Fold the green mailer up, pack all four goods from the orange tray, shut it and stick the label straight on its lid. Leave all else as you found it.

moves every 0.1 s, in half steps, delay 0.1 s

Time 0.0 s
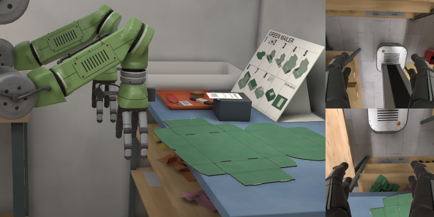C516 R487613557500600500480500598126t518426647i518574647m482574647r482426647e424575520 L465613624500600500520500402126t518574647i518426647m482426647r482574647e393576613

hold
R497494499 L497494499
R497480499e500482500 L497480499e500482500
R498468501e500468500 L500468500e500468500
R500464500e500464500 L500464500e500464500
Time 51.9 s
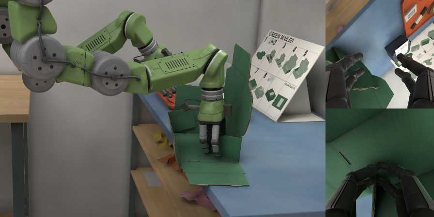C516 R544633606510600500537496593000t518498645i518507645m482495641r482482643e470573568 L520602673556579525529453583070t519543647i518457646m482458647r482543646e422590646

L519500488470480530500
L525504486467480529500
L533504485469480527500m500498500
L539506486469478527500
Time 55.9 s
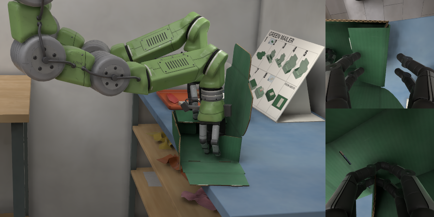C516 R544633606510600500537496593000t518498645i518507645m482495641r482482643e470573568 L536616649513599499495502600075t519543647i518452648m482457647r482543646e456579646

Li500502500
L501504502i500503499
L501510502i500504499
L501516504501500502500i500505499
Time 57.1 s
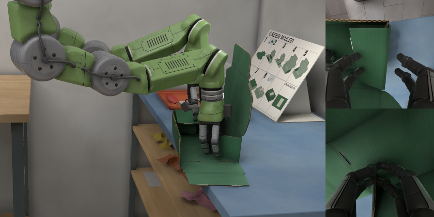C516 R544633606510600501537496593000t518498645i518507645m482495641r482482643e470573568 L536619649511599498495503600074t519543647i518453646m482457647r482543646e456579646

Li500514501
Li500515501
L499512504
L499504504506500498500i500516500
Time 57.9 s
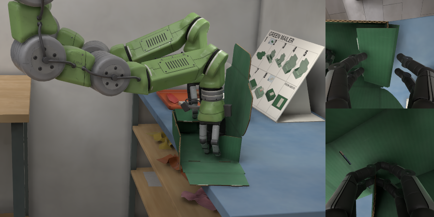C516 R544633606510600500537496593000t518498645i518507645m482495641r482482643e470573568 L536616650513599500495501600059t519543647i518468647m482457647r482543646e456579646

Li500499500
L500506500i500496500
L501512502i500493500
L501516502501500502500i500492500
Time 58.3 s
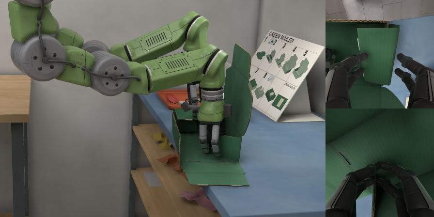C516 R544633606510600500537496593000t518498645i518507645m482495641r482482643e470573568 L536617650513599500495501600061t519543647i518465646m482457647r482543646e455579646

L501518502i500492500
L501520502501500502500i500493500
L501518502501500502500i500495501
L501512502501500502500i500496501
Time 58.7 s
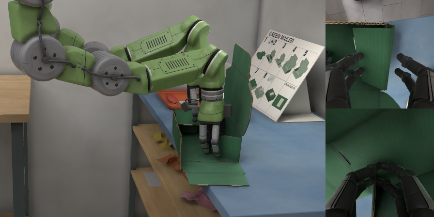C516 R544633606510600500537496593000t518498645i518507645m482495641r482482643e470573568 L536620650511599500495501600070t519543647i518457646m482457647r482543646e456580646

hold
Li500499500
hold
L500502500i500501500
L501514504501500502500
L501526510499500504500i500502500
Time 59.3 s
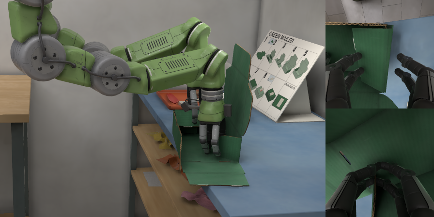C516 R544633606510600500537496593000t518498645i518507645m482495641r482482643e470573568 L536621651511599500495501600072t519543647i518455647m482457647r482543646e456580646

L502532518500500506500
L500528521i500503500
L496520514503500489500
L493510504502500474500i500504500
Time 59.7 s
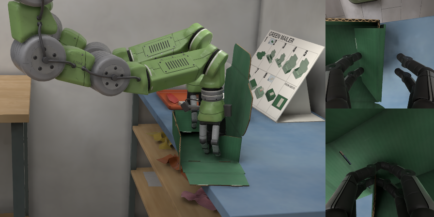C516 R544633606510600501537496593000t518498645i518507645m482495641r482482643e470573568 L536627654508600499495501600073t519543647i518454647m482456647r482543646e455582647

L491504497502500468500i500504500
L492504494502500466500i500504500
L492506494502500466500i500504500
L492506496502500466500
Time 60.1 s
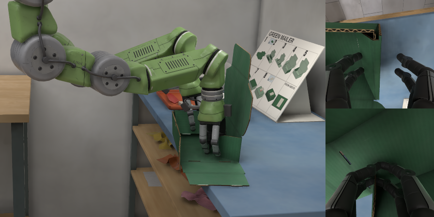C516 R544633606510600500537496593000t518498645i518507645m482495641r482482643e470573568 L535627654530595501495501600070t519543647i518457646m482457647r482543646e441591646

L492504494501500464500i500503500
L492504494502500466500
L494502495502500479500
hold
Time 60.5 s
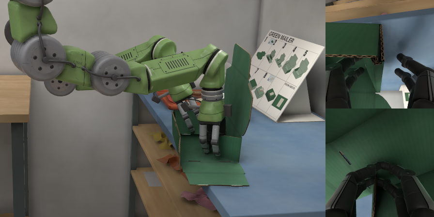C516 R544633606510600500537496593000t518498645i518507645m482495641r482482643e470573568 L534628653551586502495501600069t519543647i518458646m482457647r482543646e428596645

hold
hold
R502500499500500500500
Li500501501
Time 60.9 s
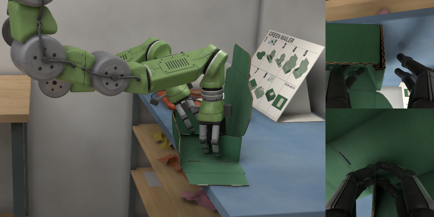C516 R543633605509600500537496593000t518498645i518507645m482495641r482482643e470573568 L534628653552585502495501600069t519543647i518458646m482457647r482543646e428596645

hold
hold
Li500501500
hold
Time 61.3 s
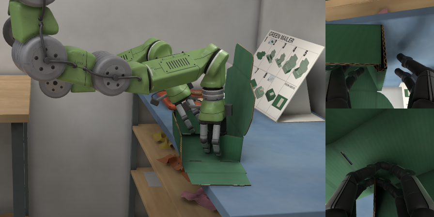C516 R544633606510600500537496593000t518498645i518507646m482495641r482482643e470573568 L534628653552585502495501600070t519543647i518457647m482457647r482543646e428596645

R497498499
hold
R498500501
hold
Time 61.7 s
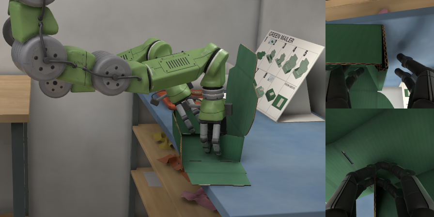C516 R544632606510600500537496593000t518498645i518507646m482495641r482482643e470573568 L534628653552585502495500600070t519543647i518457647m482457647r482543646e428596645

Lt500499500r500499500
Rt500522485i500463474m500477482r500529487 Lt500495500i500500499m500505500r500495500
Rt500505495i500484490m500497496r500516496 Li500500499
Rt500488501i500506500m500519505r500503503 Lt500495500i500500499r500495500
Rt500484502i500512502m500524506r500499504 Lt500495500i500501501m500505500r500495500
Ri500513502m500524505r500496504 Lt500495500i500501501m500505500r500495500
